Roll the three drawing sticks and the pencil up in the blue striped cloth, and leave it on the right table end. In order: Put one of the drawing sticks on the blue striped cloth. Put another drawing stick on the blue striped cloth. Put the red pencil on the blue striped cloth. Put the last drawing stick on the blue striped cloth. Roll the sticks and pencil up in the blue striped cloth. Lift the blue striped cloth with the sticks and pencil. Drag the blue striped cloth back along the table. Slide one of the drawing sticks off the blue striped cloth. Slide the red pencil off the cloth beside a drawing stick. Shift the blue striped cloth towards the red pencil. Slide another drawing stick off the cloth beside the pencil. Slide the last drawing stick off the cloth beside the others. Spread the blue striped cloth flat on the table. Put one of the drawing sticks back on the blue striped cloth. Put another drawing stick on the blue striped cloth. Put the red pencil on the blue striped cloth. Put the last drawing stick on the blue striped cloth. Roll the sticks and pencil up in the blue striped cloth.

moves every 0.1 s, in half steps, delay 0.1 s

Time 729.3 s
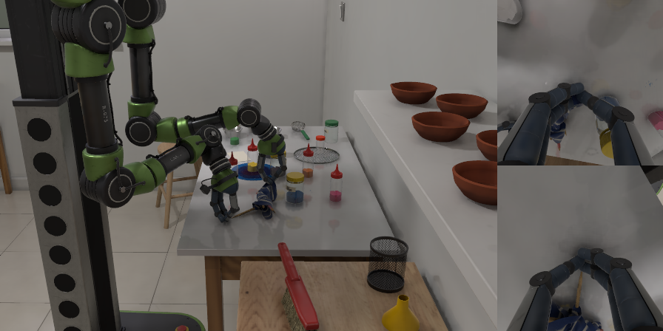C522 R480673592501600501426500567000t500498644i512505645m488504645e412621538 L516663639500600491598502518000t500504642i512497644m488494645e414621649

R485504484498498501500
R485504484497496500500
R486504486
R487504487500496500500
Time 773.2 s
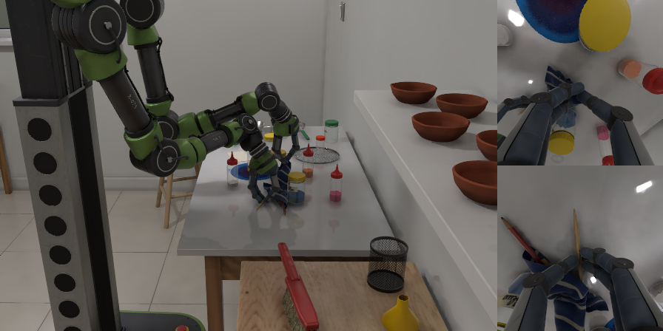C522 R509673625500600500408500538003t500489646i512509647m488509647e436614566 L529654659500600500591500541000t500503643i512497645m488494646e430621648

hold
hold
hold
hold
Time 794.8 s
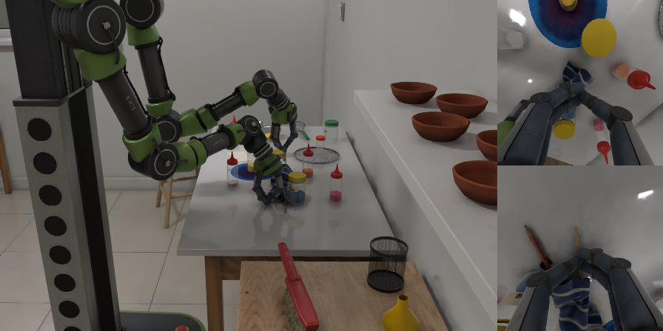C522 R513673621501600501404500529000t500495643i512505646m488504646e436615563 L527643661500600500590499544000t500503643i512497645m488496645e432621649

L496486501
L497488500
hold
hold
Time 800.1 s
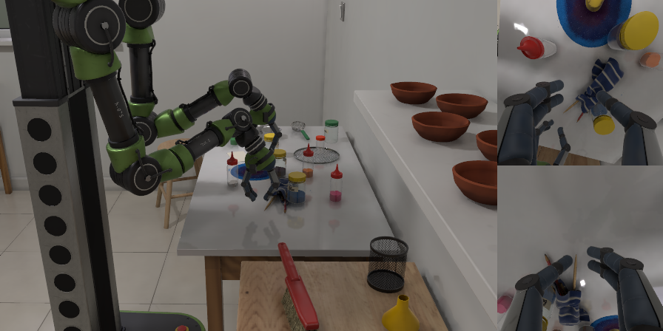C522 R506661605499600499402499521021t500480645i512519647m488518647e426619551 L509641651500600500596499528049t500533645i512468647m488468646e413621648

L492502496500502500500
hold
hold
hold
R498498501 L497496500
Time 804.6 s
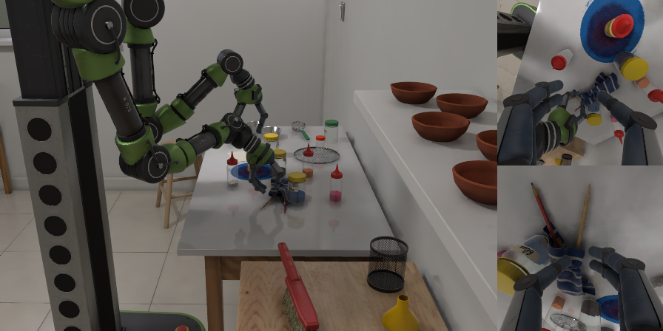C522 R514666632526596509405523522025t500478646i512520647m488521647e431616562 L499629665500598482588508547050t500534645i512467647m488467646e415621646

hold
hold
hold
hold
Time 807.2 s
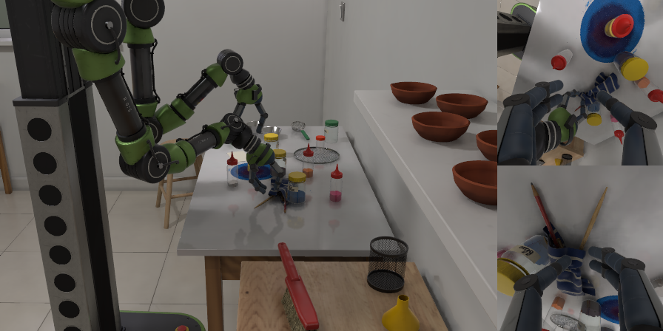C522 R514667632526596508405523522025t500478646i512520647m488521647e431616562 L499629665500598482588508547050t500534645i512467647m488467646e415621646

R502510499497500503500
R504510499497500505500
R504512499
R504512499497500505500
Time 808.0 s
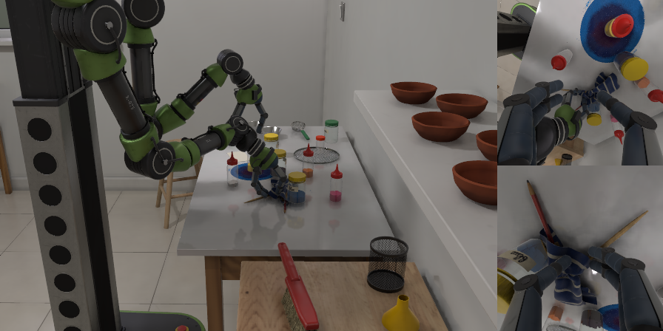C522 R515671632521598505404520521025t500478646i512520647m488521647e433615565 L499629665500598482588508547050t500534645i512467647m488467646e415621646

hold
hold
hold
hold
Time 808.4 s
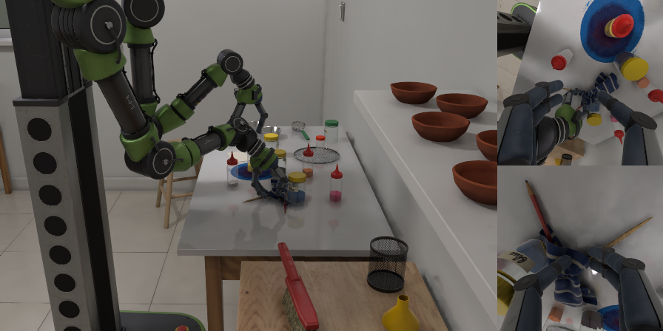C522 R515671632521598505404520521025t500478646i512520647m488521647e434615565 L499629665500598482588508547050t500534645i512467647m488467646e415621646

Rt500501500i500499500m500498500
Rt500505500i500495500m500494500
hold
Rt500505500i500495500m500494500
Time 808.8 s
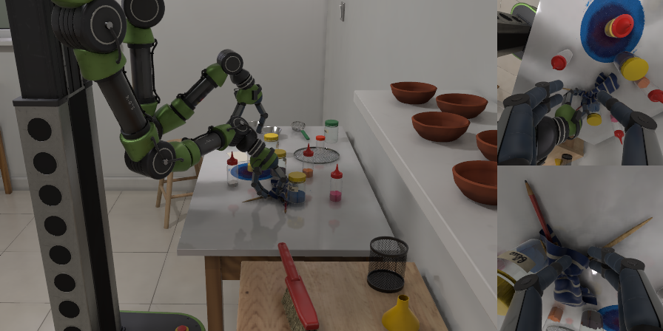C522 R515671632521598505404520521023t500480646i512519647m488519647e434615565 L499629665500598482588508547050t500534645i512467647m488467646e415621646

Rt500505500i500495500m500494500
Rt500505500i500495500m500494500
Rt500505500i500495500m500494500
Rt500505500i500494500m500494499
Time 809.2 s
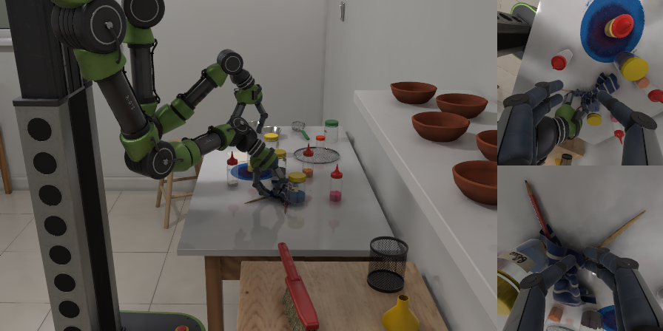C522 R515671632521598505404520521010t500486646i512513647m488512647e433615565 L499629665500598482588508547050t500534645i512467647m488467646e415621646

Rt500505500i500494500m500493499
Rt500505500i500494500m500494500
Rt500505500i500494500m500495500
Rt500505500i500494500m500495500
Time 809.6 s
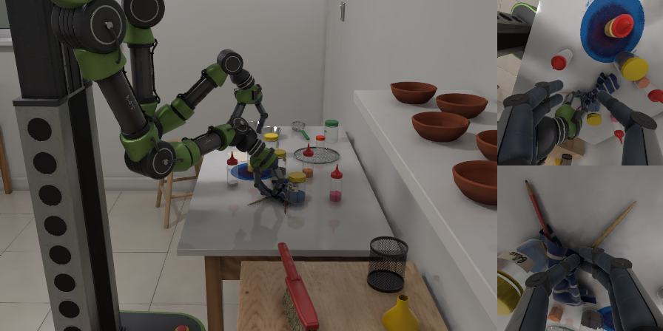C522 R515671632521598505404520521000t500492646i512506647m488506647e433615565 L499629665500598482588508547050t500534645i512467647m488467646e415621646

Rt500506499m500495499
Rt500508496i500494497m500492497
Rt500517491i500488493m500485493
Rt500516492i500488494
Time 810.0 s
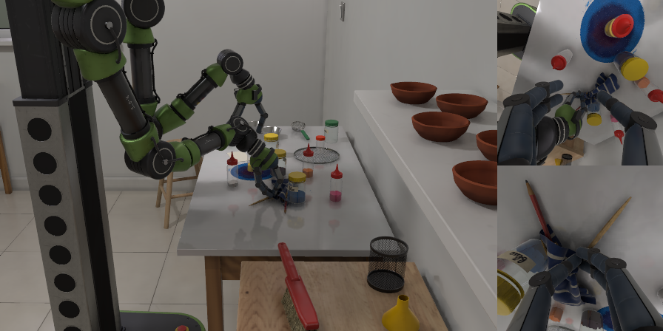C522 R515671632521598505404520521000t500493647i512502647m488505648e433615565 L499629665500598482588508547050t500534645i512467647m488467646e415621646

Ri500490495
hold
Rt500516492i500490495
Rm500485493
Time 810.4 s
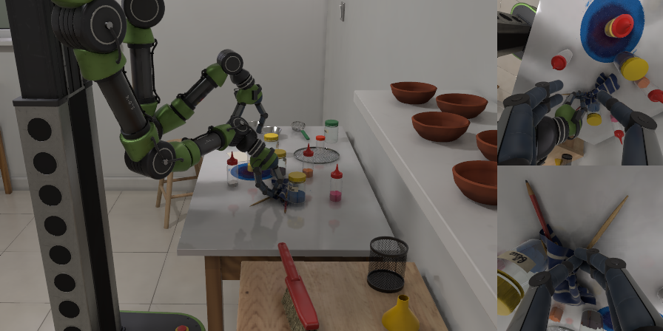C522 R515671632521598505404520521000t500495646i512500646m488505648e433615565 L499629665500598482588508547050t500534645i512467647m488467646e415621646

Ri500489495
Rt500517491m500484492
Ri500489494
Ri500488494
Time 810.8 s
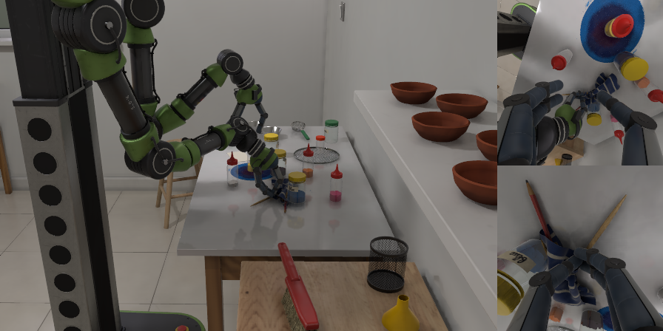C522 R515671632521598505404520521000t500495646i512500646m488505648e433615565 L499629665500598482588508547050t500534645i512467647m488467646e415621646

Rt500518491m500483492
Rt500518490
Rt500519490
Ri500487493m500482491
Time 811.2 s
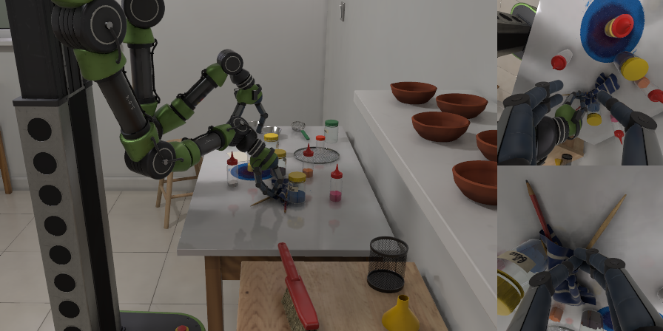C522 R515671632521598505404520521000t500495646i512500646m488505648e433615565 L499629665500598482588508547050t500534645i512467647m488467646e415621646

Rt500519489
Rt500520489
Rm500481491
Ri500486492
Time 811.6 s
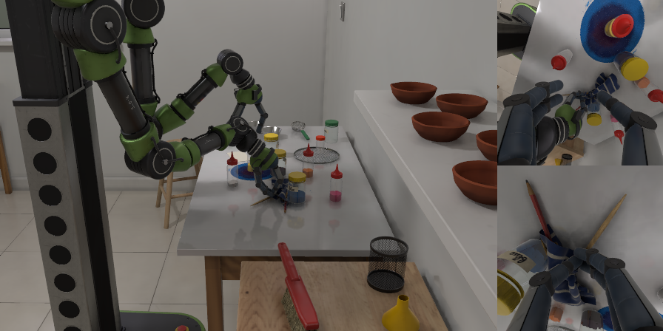C522 R515671632521598505404520521000t500495646i512500646m488505648e433615565 L499629665500598482588508547050t500534645i512467647m488467646e415621646

hold
hold
hold
hold
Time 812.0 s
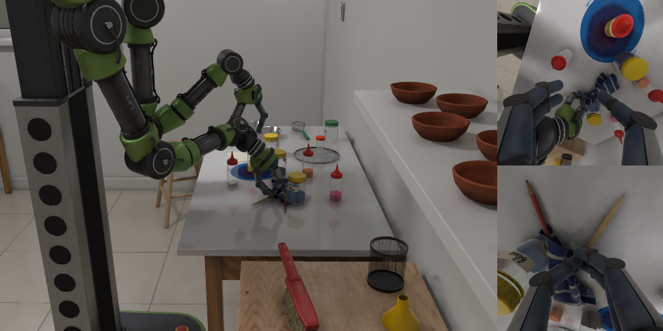C522 R515671632521598505404520521000t500495646i512499646m488504648e433615565 L499629665500598482588508547050t500534645i512467647m488467646e415621646

hold
R496498498t500521488m500481490
R495496497
R492496496i500486492m500480490
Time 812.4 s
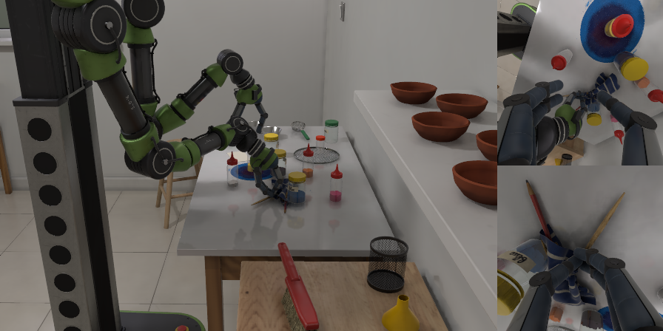C522 R515671632521598505404520521000t500495646i512499646m488504648e433615565 L499629665500598482588508547050t500534645i512467647m488467646e415621646

R491494495i500485492
R488492495t500522487m500480489
R488492495i500485491m500479489
R486494493t500523486i500485491
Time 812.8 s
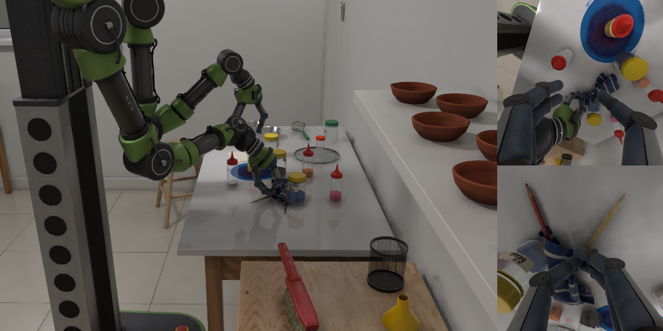C522 R514670631521598505404520521000t500495646i512499646m488504648e432615564 L499629665500598482588508547050t500534645i512467647m488467646e415621646

R488496492
R487496490500500503500
R487494490i500485491
R487496490
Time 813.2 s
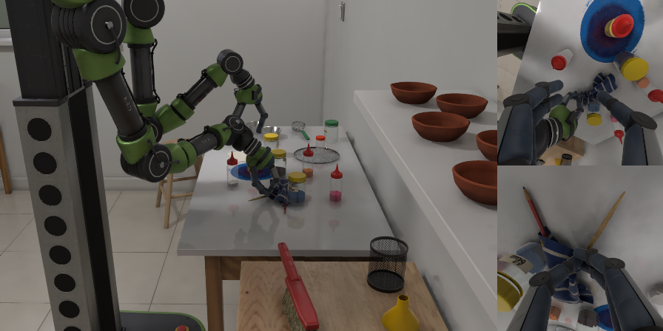C522 R512669630521598505404519521000t500496645i512499646m488504648e431616562 L499629665500598482588508547050t500534645i512467647m488467646e415621646

R485498491500502500500
R485498491
R486498493
R486498493
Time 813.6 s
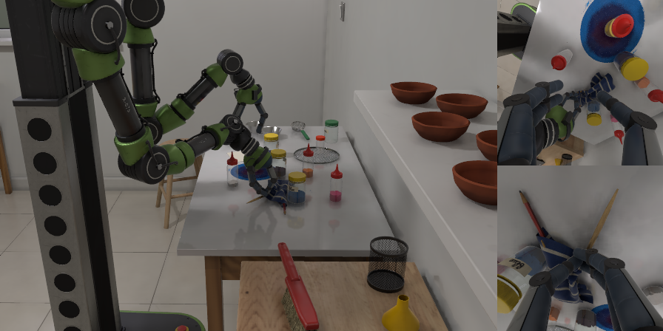C522 R510669629520598505404519522000t500496645i512499646m488504648e430617561 L499629665500598482588508547050t500534645i512467647m488467646e415621646

R486498493501500502500
R485498491
R485498491
R485500491
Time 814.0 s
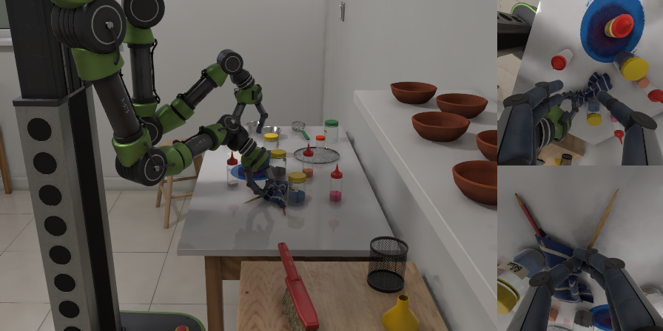C522 R508669628520598505404518522000t500496645i512499646m488504648e428617559 L499629665500598482588508547050t500534645i512467647m488467646e415621646

R486498493498502501500
R488498492
R488498492
R487498490501500502500
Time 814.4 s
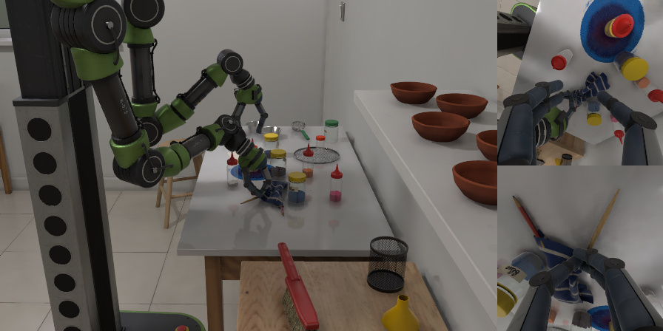C522 R506669626519598504404518523000t500496645i512499646m488504648e427618558 L499629665500598482588508547050t500534645i512467647m488467646e415621646

R485498491
R487498490
R487500490
R487500490500502500500
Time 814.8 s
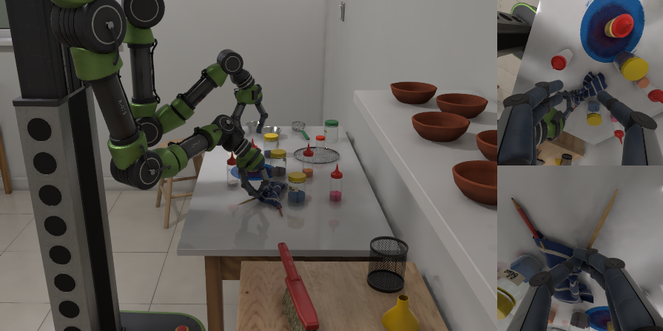C522 R504669625518598505404517523000t500496645i512499646m488504648e426619556 L499629665500598482588508547050t500534645i512467647m488467646e415621646

R485500491
R485498491
R485498491
R485498491501500502500
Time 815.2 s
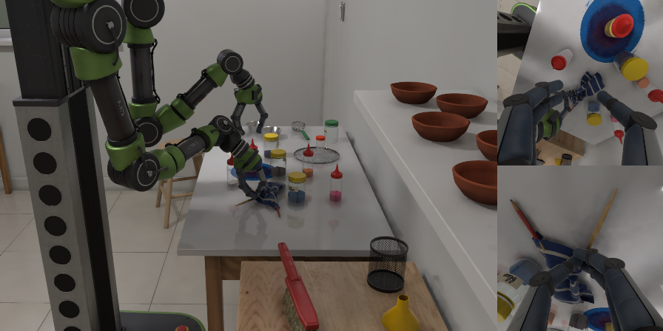C522 R502669624518598505404517524000t500496645i512499646m488504648e424619555 L499629665500598482588508547050t500534645i512467647m488467646e415621646

R485500491
R486500493
R486500493
R488498495498502501500
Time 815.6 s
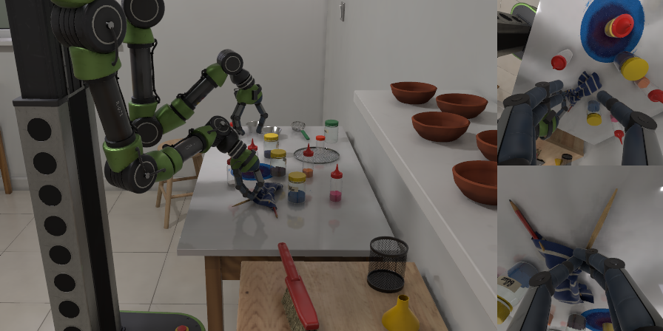C522 R499669622518598505404516524000t500496645i512499646m488504648e423620553 L499629665500598482588508547050t500534645i512467647m488467646e415621646

R491498495
hold
hold
hold
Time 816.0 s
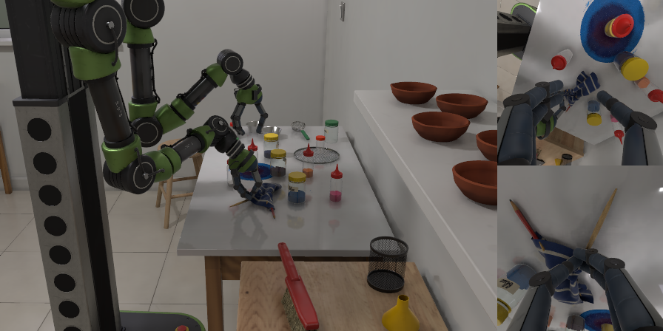C522 R498669622517598504404516524000t500496645i512499646m488504648e422620553 L499629665500598482588508547050t500534645i512467647m488467646e415621646

R497500497
R498500494 L499500496
R497500490 L499502493
R495498488 L500502490502502499500
R496498485501500502500 L500502490
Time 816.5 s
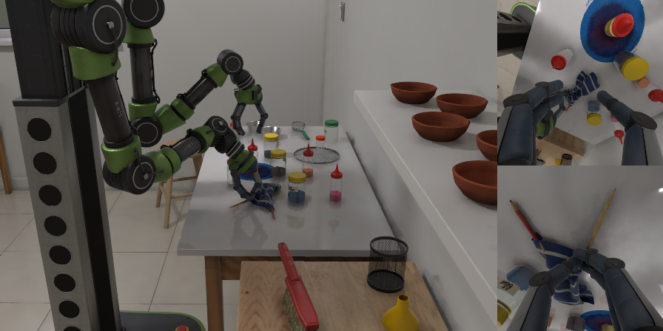C522 R498669621517598504404516524000t500496645i512499646m488504648e422620552 L499629664500598482588508547050t500534645i512467647m488467646e415621646

R496498485 L500502490502504499500
R495498484 L501502489
R495500484 L501502489
R495498484 L501502489502502499500
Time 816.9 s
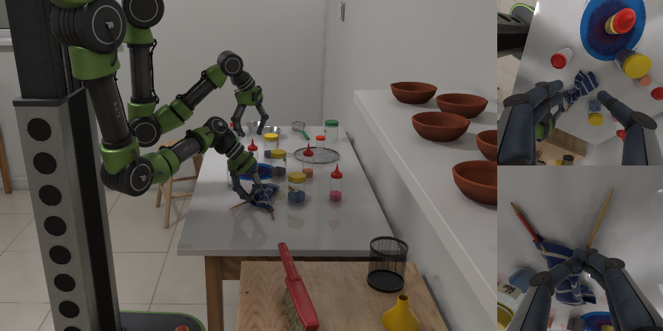C522 R497669619516599505404515525000t500496645i512499646m488504648e421620550 L499630663500599483589508545050t500534645i512467647m488467646e414621646

R496498485 L501502489502504499500
R496498485 L498504488
R496500485 L498504488
R496500485501500502500 L500504490503502500500
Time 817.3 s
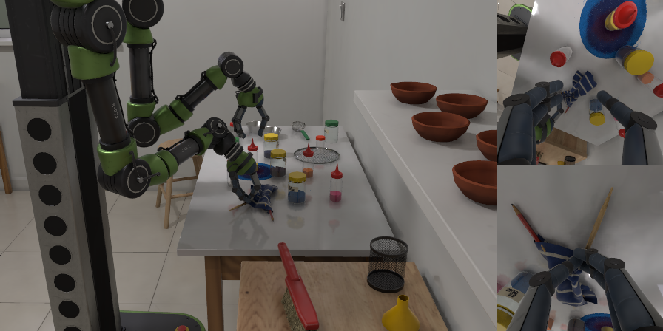C522 R497669616516599505404515525000t500496645i512499646m488504648e420620548 L500630661500599484590507544050t500534645i512467647m488467646e413621646

R496500485 L501502489503504500500
R495500484 L501502489
R495500484 L501502489
R496500485 L500504490502502499500
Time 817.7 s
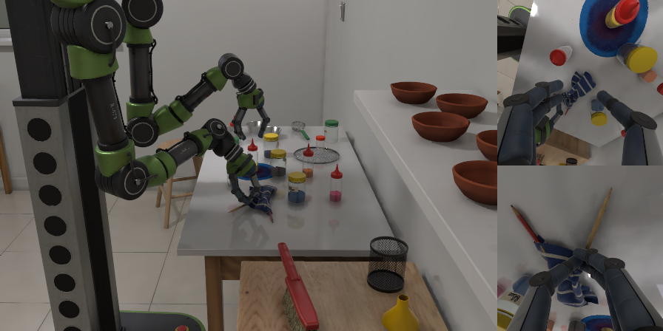C522 R496669614516599505404514525000t500496645i512499646m488504648e419621546 L500631659500599485590507542050t500534645i512467647m488467646e413621646

R496500485498500501500 L500502490502504499500
R496500485 L501502492
R496498485 L501502492
R496498485501500502500 L501502492500502500500
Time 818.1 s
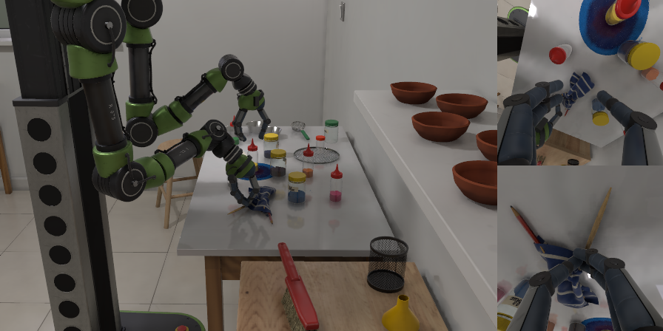C522 R495669611515599505404513525000t500496645i512499646m488504648e418621545 L501632658500599486591506541050t500534645i512467647m488467646e412621647

R496498485 L500502490502504499500
R496500485 L500502490
R496500485 L498502488
R496500485 L500502490502502499500
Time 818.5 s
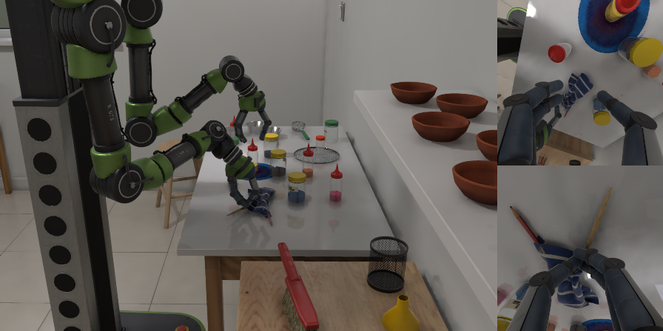C522 R495669609514599505404513525000t500496645i512499646m488504648e416621543 L501633656500599486592505539050t500534645i512467647m488467646e412621647

R496498485 L501502489
R496498485 L502502490502504499500
R496498485498498501500 L500502490
R496498485 L500502490
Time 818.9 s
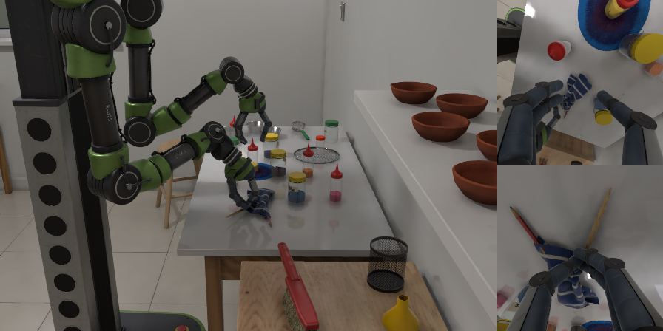C522 R495669607514599505404513525000t500496645i512499646m488504648e415621541 L502633654500599487592505538050t500534645i512467647m488467646e411621647

R496498485501500502500 L500502490500502500500
R495498484 L501502489502504499500
R495500484 L501502489
R493498485 L501504489
